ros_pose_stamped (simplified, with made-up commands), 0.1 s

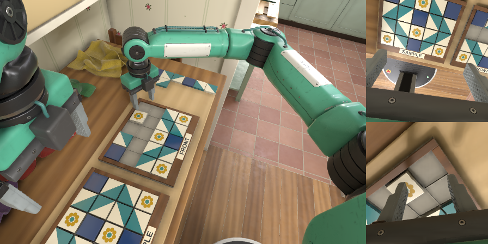R 606 -451 906, -6 2 -100, -51 -86 1, 57. L 577 -82 1154, 0 0 -100, 0 -100 0, 110. Base. Camera 399 15 1435, 8 -62 -78, -96 -25 9
right_pose: {position: {x: 0.6057, y: -0.4510, z: 0.9057}, orientation: {x: -0.964, y: 0.264, z: 0.030, w: 0.002}}
right_gripper: {position: 0.0570}
left_pose: {position: {x: 0.5765, y: -0.0819, z: 1.1540}, orientation: {x: -1.000, y: 0.000, z: 0.001, w: 0.001}}
left_gripper: {position: 0.1100}
base: {forward: 0.0000, left: 0.0000, turn_left: 0.000}

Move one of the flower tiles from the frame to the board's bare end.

right_pose: {position: {x: 0.6091, y: -0.4232, z: 0.9034}, orientation: {x: -0.993, y: 0.111, z: 0.035, w: 0.004}}
left_pose: {position: {x: 0.5764, y: -0.0821, z: 1.1542}, orientation: {x: -1.000, y: 0.000, z: 0.001, w: 0.001}}
base: {forward: 0.0000, left: 0.0001, turn_left: 0.000}
